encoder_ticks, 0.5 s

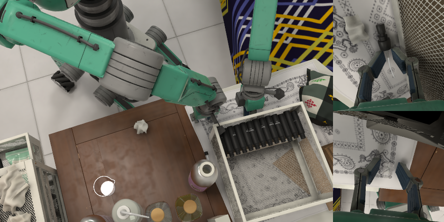R joints 99 -8 25 81 -54 -30 100, 492 -73 533, 0 0 -100, -62 -79 0, 31. L joints 79 4 60 61 86 40 -66, 611 17 537, 25 -21 -95, 72 -61 32, 15. Torso joints 155. Base. Camera 609 -393 1630, -20 23 -95, 80 60 -2
3175,1952,2334,2965,1438,1707,3186,31,2947,2096,2731,2740,3027,2504,1293,15,155,0,0,2048

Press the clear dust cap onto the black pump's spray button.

3174,1951,2334,2963,1438,1706,3186,10,2947,2097,2732,2739,3028,2504,1293,0,155,0,0,2048
